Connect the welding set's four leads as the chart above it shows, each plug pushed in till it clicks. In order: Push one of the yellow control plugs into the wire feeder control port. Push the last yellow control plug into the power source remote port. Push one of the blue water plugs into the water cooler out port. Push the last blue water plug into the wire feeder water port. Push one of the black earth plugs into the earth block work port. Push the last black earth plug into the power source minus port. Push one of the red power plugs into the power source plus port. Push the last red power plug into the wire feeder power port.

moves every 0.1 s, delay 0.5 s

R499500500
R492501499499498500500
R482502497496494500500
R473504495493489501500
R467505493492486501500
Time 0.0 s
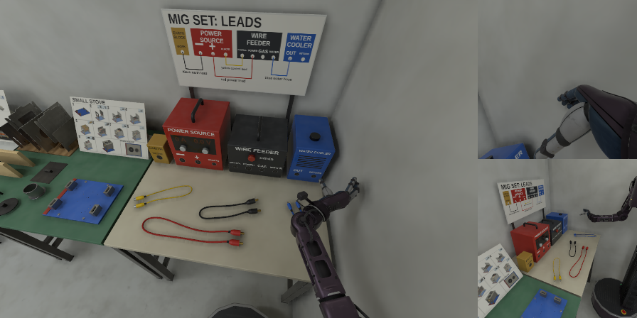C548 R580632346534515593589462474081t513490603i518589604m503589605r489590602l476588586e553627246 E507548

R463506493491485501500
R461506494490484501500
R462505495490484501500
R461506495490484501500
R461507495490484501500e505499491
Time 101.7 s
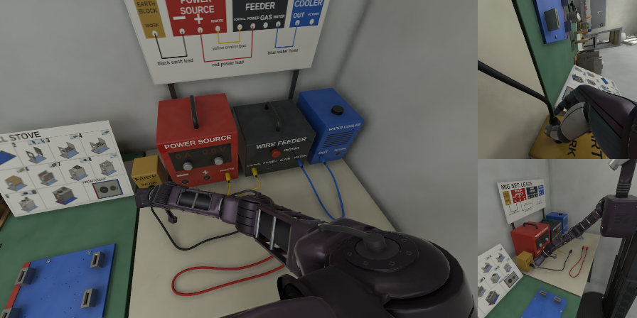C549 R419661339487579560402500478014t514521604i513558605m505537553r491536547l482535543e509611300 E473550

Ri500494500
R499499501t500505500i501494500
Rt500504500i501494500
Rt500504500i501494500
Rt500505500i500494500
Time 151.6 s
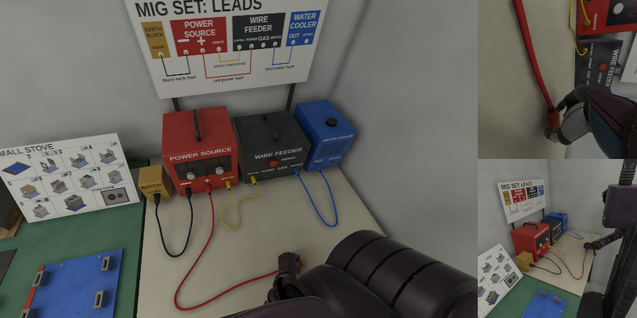C549 R547685291569570516478500598014t513521604i513559605m506536562r491534556l482533550e563615224 E473550

Rt500508498i501491497m500500498r500500498l500500498
Rt501515496i502485495m500500497l501500498
Rt502518494i503484494r500500497
Rt502519494i503484494m500500497l501500498
Ri503483494m500500497r500500498
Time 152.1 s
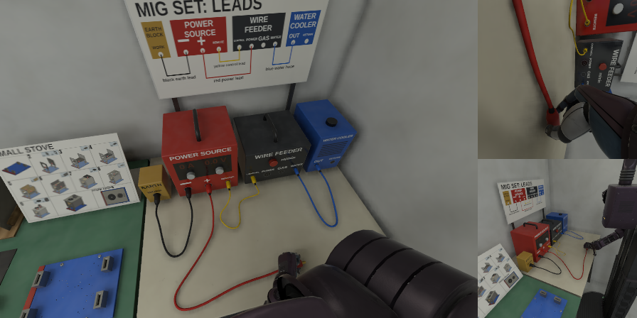C549 R547685291569570516478500598011t513522604i513555606m506536562r491534556l482533550e563615224 E473550

Rr500500498l500500498
Rm500500497r500500498l500500498
hold
Rm500500497r500500498l500500498
hold
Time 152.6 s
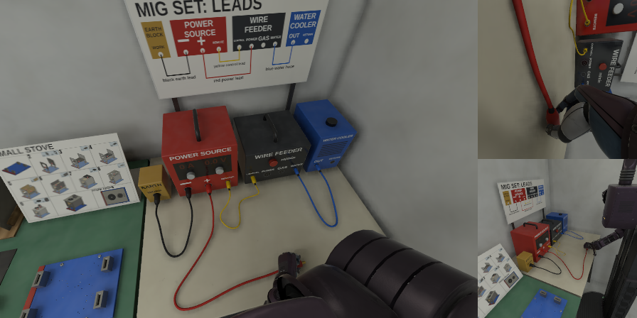C549 R547685291569570516478500598009t513524604i513554605m506537558r492534552l483533547e563615224 E473550

hold
Rm500501499r500501498l500501499
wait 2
R500490500
R500479500m500500499r500501499l500501499
R498475506500494500500
R496477514500488500500
R494485520500484500500e524494517
R494494524500482500500
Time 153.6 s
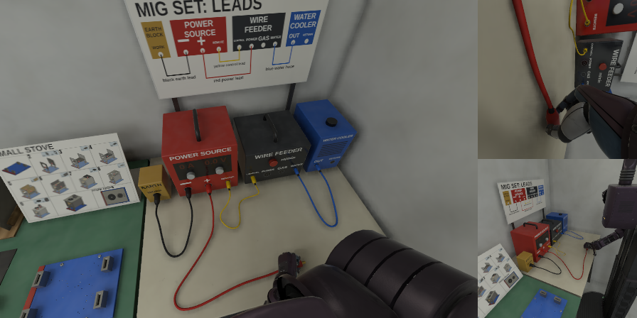C549 R547685291569570516478500598009t513524604i513554605m506538553r492535548l482534544e563614223 E473550

R493498526500480500500
R493498525500480500500
R494497525500481500500
R495497525500481500500
R495498525500481500500
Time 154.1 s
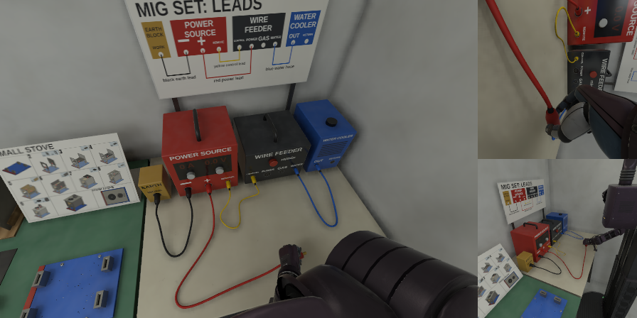C549 R546674298565571528461500592009t513524604i513554605m506538552r492536547l482535543e574610228 E473550

R495498526500480500500
R494497527499480500500
R494497528499480500500
R493498529500481500500
R493498530500481500500
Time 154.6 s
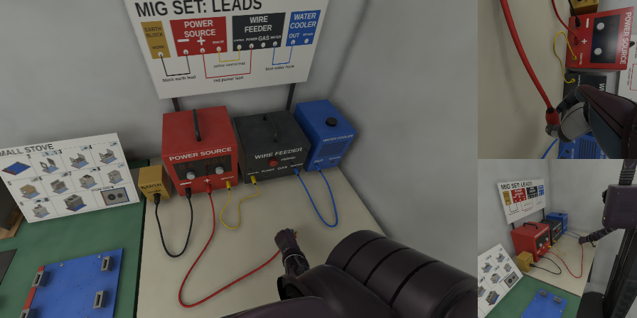C549 R543673312551570549431500572009t513524604i513554605m506538552r492536547l482535543e585606242 E473550

R493499529500481500500
R494500529500480501500
R494501529499480501500
R495501529499481500500
R494501530500481500500
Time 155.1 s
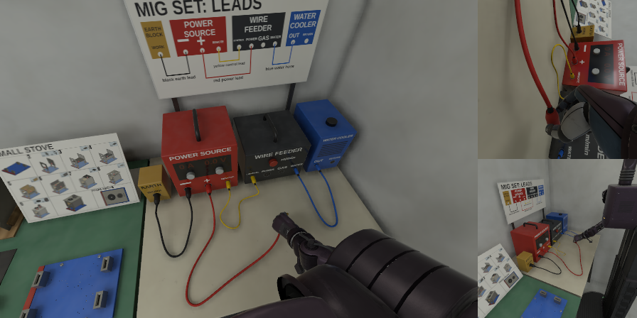C549 R539672327531570564410501543009t513524604i513554605m506538552r492536547l482535543e592600260 E473550

R493502532500481500500
R492503533499483500500
R492504533499486500500
R493505527500490500500
R494505519500493500500
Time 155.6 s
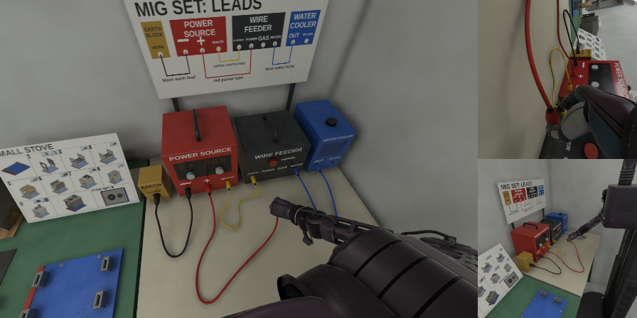C549 R535673343506571570400500508009t513524604i513554605m506538552r492536547l482535543e590598275 E473550

R497502510
hold
hold
hold
hold
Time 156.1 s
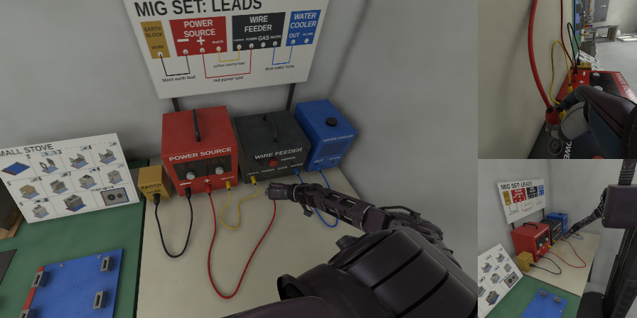C549 R532675359487571569402500482009t513524604i513554605m506538552r492536547l482535543e581602287 E473550

hold
R499500499
hold
hold
hold
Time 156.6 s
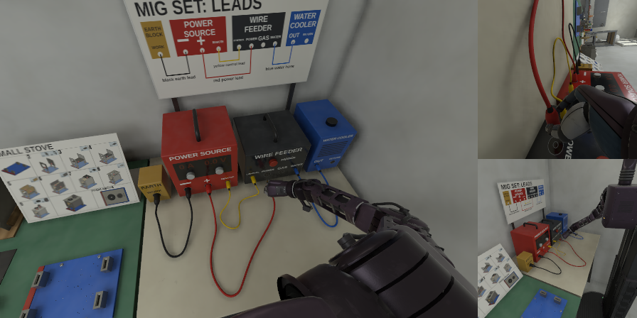C549 R531676361486571569402500480009t513524604i513554605m506538552r492536547l482535543e580603288 E473550

R500499503499499499500
R501499507
R502498509498499500500
R502498509498499500500
R502498508498499499500
R501499508498499499500
R500499508
R499499507
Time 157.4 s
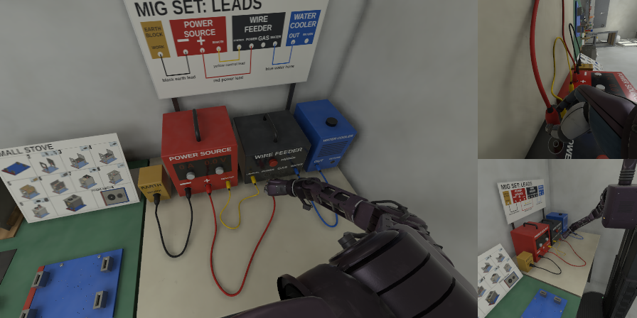C549 R532676362486572568402501479009t513524604i513554605m506538552r492536547l482535543e579602291 E473550

R499499506
R498499505
R497499505
R497500505
R498500504
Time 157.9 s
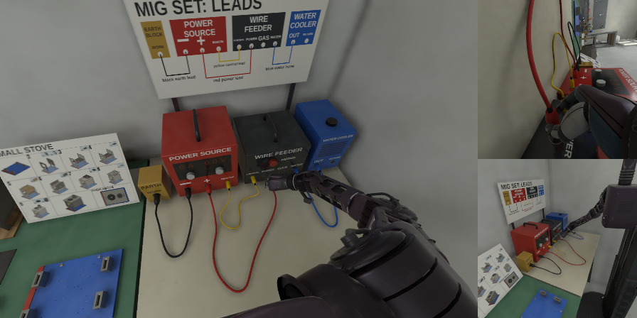C549 R533675367485574566403501478009t513524604i513554605m506538552r492536547l482535543e576602295 E473550

R499499503
R499499502
hold
R499499501
hold
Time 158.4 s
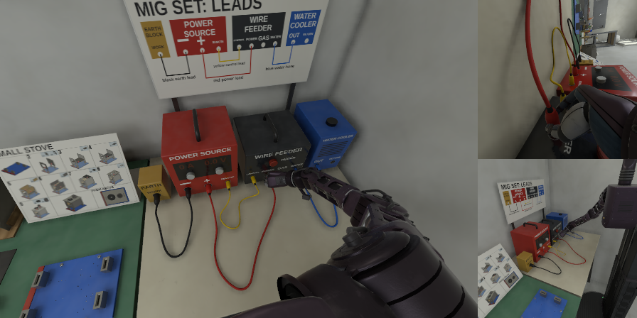C549 R532676370485574566403501478009t513524604i513554605m506538552r492536547l482535543e573603297 E473550

hold
R500498501
R500497502
hold
R499498503
R499499505
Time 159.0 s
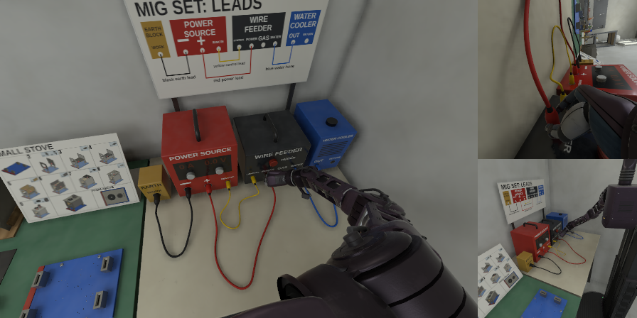C549 R532675371485574566403501478009t514524604i513554605m506538552r492536547l482535543e573603297 E473550

R498499505
R498499505
R499500504
hold
R499499503
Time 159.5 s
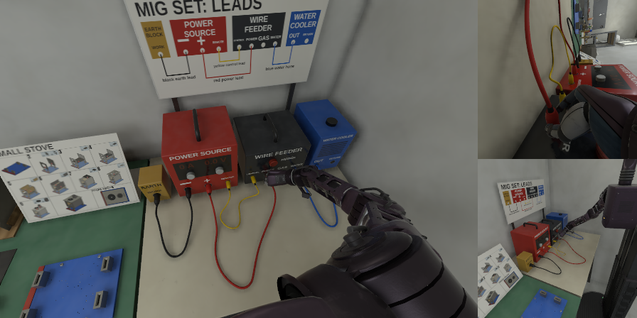C549 R532675372485574565403501477009t514524604i513554605m506538552r492536547l482535543e573602298 E473550

hold
hold
R500499501t500509498i501491498
R501499499t499500500i500499500
R502499493t500498500i500502500
R504500486t500498500
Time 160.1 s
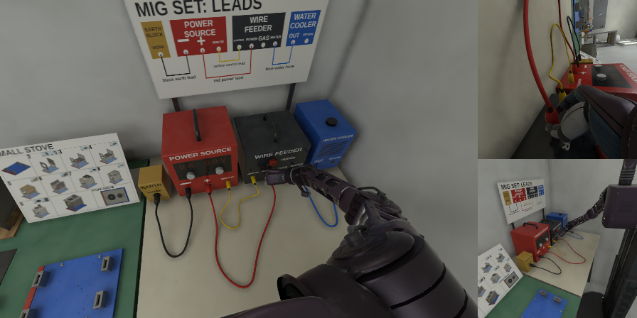C549 R532675373485574565403501477009t514524604i513554605m506538552r492536547l482535543e572603299 E473550

R503501481
R502501481
R500501488t500499500m500500502r500500501l500500501
R499500496i500501500m500499505r500498503
Rt499499500m500498506r500499505l501498504e499503497
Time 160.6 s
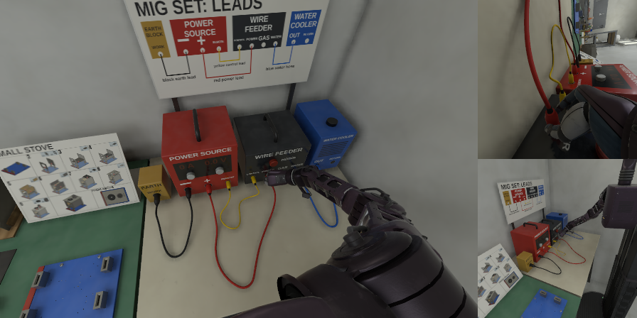C549 R533675369486574566402501478012t514523604i513557606m506538552r492536547l482535543e575602296 E473550

Ri499501500m500499506r500499503l500499503
Rm499500505r500500502l501499504
Rt499505500i499495500m499501504r500500504l500499504
R500501499i500495500
R500502500i501495500
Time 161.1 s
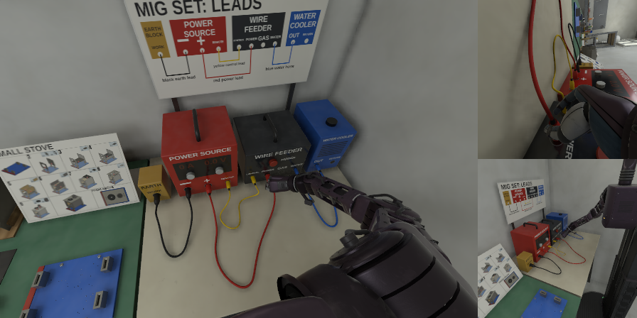C549 R533676365486574566402501478013t514522604i513557605m506536557r492534550l482534544e578602292 E473550

Rt500504500i501494500
R499500500t500504500
Ri500495500
Rt500504500i500494500
R499499501t500504500i500499499
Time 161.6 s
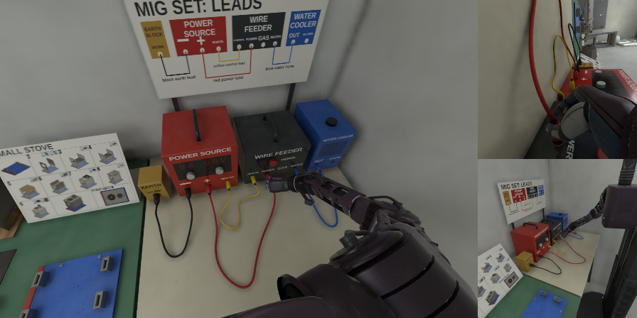C549 R533676365486574566403501478007t512526604i513553605m505537562r492534555l482532550e577602292 E473550

R499498503t500501500i500498499
R499498505t501506498i502490497m500500499
R498498506t501512496i503484495m500500497r500500498l501501498
R499498507t501517493i503480492
R499498508m500500497r500500498
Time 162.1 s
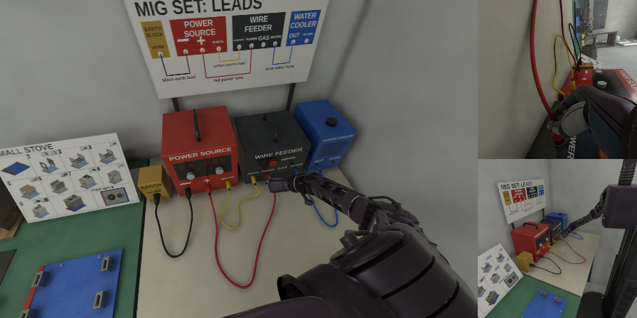C549 R533676365485574566403501478000t513530605i513548606m505537562r492534555l482532550e577603292 E473550

R498499509m501500497r500500498l500500498
R498500510500501500500r500500498
R499500511m500500497r500500498l500500498
R499499512
R498500514t499516494m500500498r500500498l500501498
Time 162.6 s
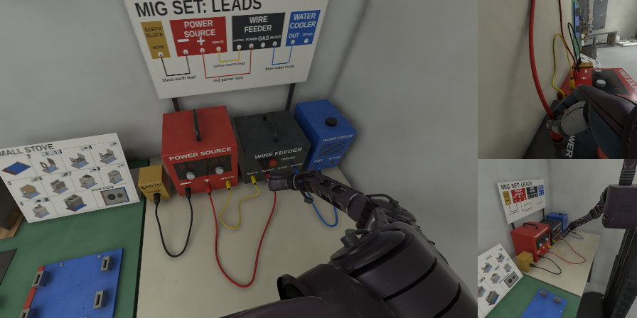C549 R533676367485574565403500477000t515530604i516546606m505537559r492534553l483533548e576603295 E473550

R498500515m500500498r500500498
hold
Rm500501498r500501498l500501498
hold
hold
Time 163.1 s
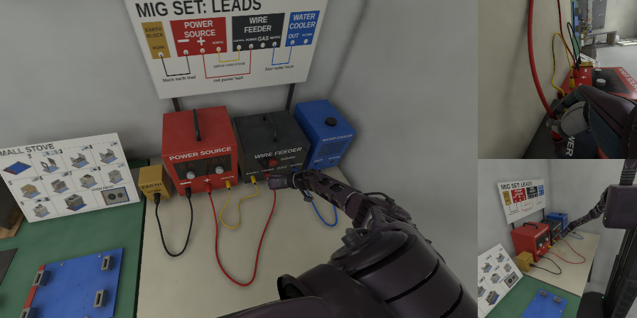C549 R533676369485575565403500477000t516531604i517546606m505537555r492534551l482534546e574603297 E473550

R500499508
R500499504i500481492r499501499
R501500502
R502499499
R502499498
R502500498
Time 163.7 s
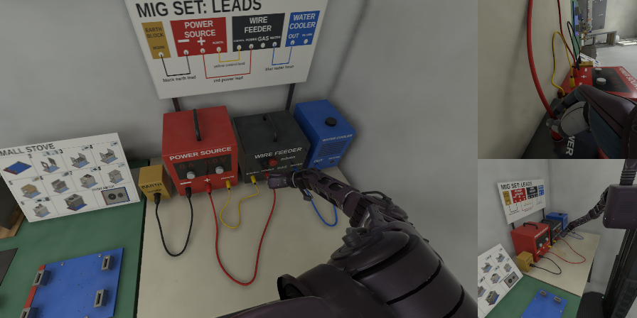C549 R533676369485575565403500477000t516531604i517547606m505538553r492535548l482535543e574603297 E473550

R501499498
R501499498
hold
hold
R500499499
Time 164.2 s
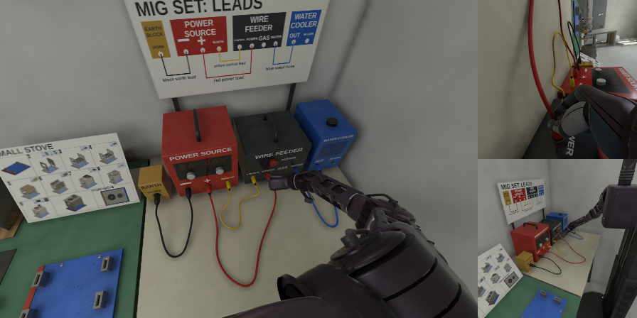C549 R534676366485574565402500478000t512532604i514547606m505538553r491536547l482535543e576603293 E473550

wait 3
Rt502514495i503483493
R501498498t501501499i501496498m500500502r500500501l501499502
Rt500484501i499515500m500500504r500498506l500499503
R501498499t501476500i499524499m500499505r500498507l500499504
Rt500476500i499525498
Rt500487500i500515499m500500502r500500504
Ri500504500m500500505r500500502l500500501
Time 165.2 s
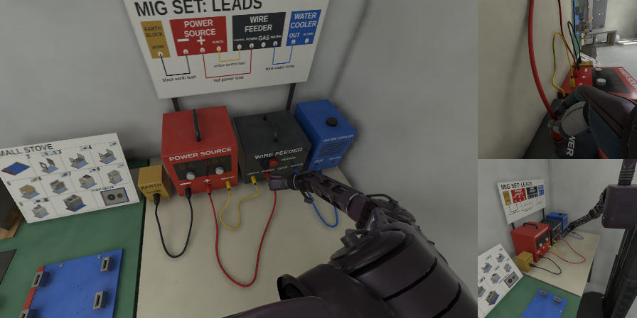C549 R534676366486574565402500478000t512531604i513548606m505538553r491536547l482535543e576602293 E473550

Rl500500501
Rl500500501
Rl500500501
hold
R500498499
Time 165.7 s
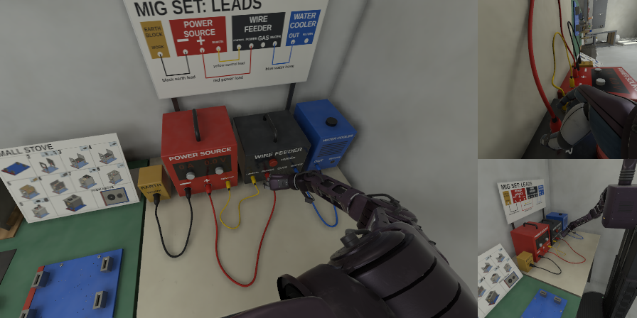C549 R534675367486574565402500478036t512507605i513573605m505537559r491534555l482534547e577602293 E473550

R500495497
R501489493l501500501
R502481487
R504474481
R505471473l500499500
R506470466
R507470461l500499500
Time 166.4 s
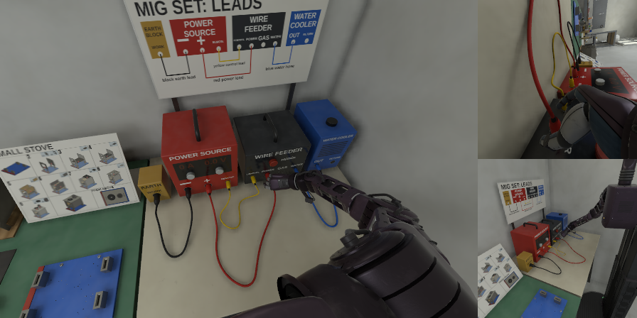C549 R534674366486574565402500478035t512507605i512572606m505537563r491534555l481534549e579600292 E473550

R507472460l500500501
R507474460
R507475462
R506477466
R505481474
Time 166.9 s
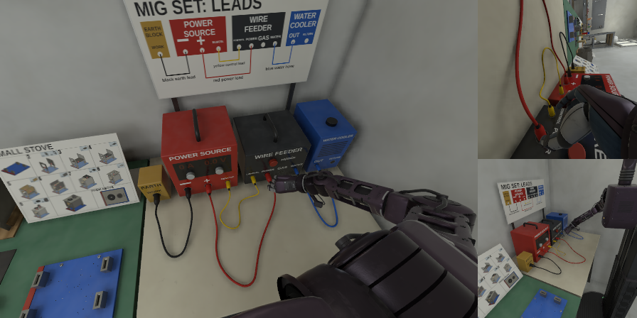C549 R537660352486574565402501479035t512507605i512572606m505537563r491534556l482533549e596583286 E473550

R505486481e508493474
R503493491e504501481
hold
hold
hold
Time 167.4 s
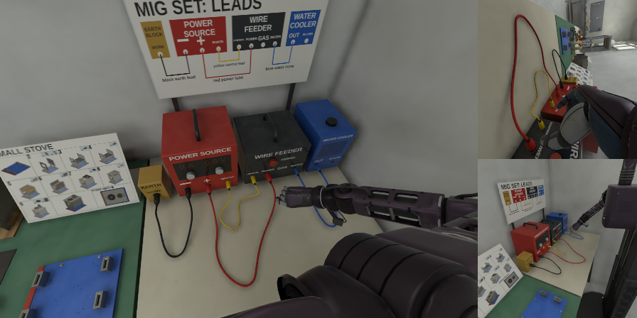C549 R541647333486575565402500478035t512507605i512572606m505537563r491534556l482533550e605568275 E473550

hold
R499499500
hold
hold
R498500501
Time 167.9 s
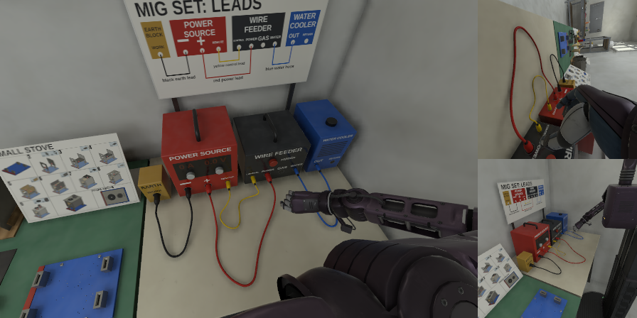C549 R542644329486574565402500478035t512507605i512572606m505537563r491534556l482533550e606568270 E473550

hold
hold
hold
hold
hold
hold
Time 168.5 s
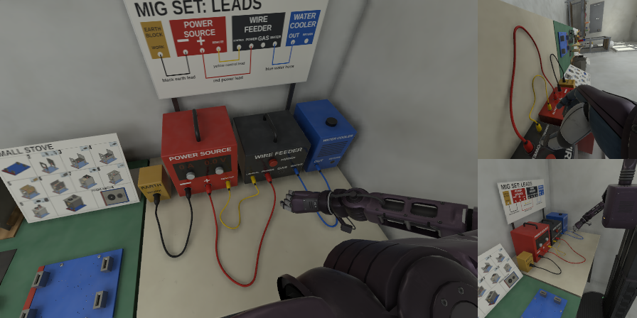C549 R542644329486574565402500478035t512507605i512572606m505537563r491534556l482533550e606568270 E473550

hold
hold
hold
hold
hold
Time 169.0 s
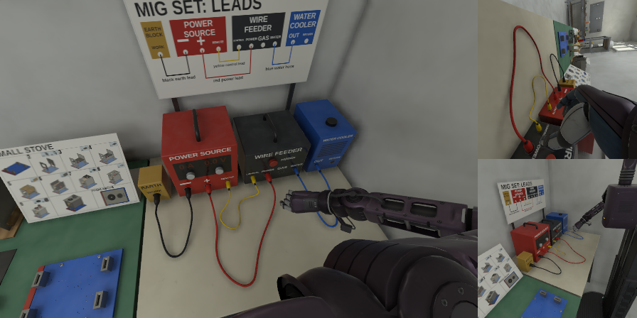C549 R542644329486574565402500478035t512507605i512572606m505537563r491534556l482533550e606568270 E473550

hold
hold
hold
hold
hold
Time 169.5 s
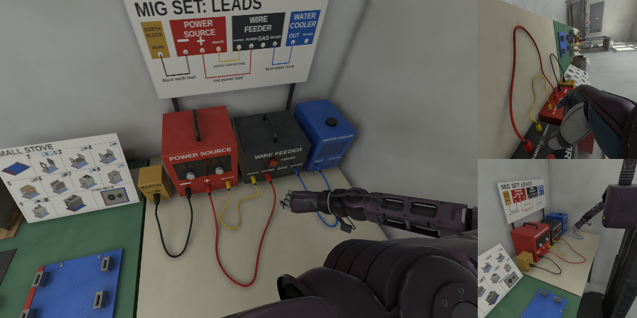C549 R542644329486574565402500478035t512507605i512572606m505537563r491534556l482533550e606568270 E473550

done
